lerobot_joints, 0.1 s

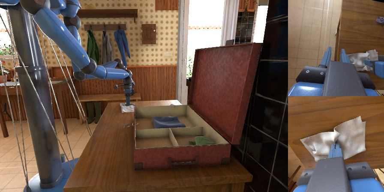R joints -46 31 51 0 -83 41, 444 166 34, -1 -1 -100, 9 -100 1, 2. L joints 29 -4 114 17 -82 -31, 483 366 149, 54 -4 -84, -7 -100 0, 32. Torso joints 705. Base. Camera 505 -1019 388, 5 97 -24, 100 -6 -2
{"right_j1.pos": -46.3, "right_j2.pos": 31.4, "right_j3.pos": 50.6, "right_j4.pos": 0.0, "right_j5.pos": -82.6, "right_j6.pos": 41.2, "right_grip.pos": 2, "left_j1.pos": 29.3, "left_j2.pos": -4.0, "left_j3.pos": 113.8, "left_j4.pos": 17.4, "left_j5.pos": -81.8, "left_j6.pos": -31.2, "left_grip.pos": 34, "t1.pos": 704.7, "forward.pos": 0.0, "left.pos": 0.0, "turn_left.pos": 0.0}

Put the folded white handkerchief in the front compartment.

{"right_j1.pos": -46.5, "right_j2.pos": 30.7, "right_j3.pos": 53.0, "right_j4.pos": -0.4, "right_j5.pos": -84.2, "right_j6.pos": 41.5, "right_grip.pos": 5, "left_j1.pos": 29.3, "left_j2.pos": -4.0, "left_j3.pos": 113.7, "left_j4.pos": 17.5, "left_j5.pos": -81.8, "left_j6.pos": -31.2, "left_grip.pos": 34, "t1.pos": 704.7, "forward.pos": 0.0, "left.pos": -0.1, "turn_left.pos": 0.0}
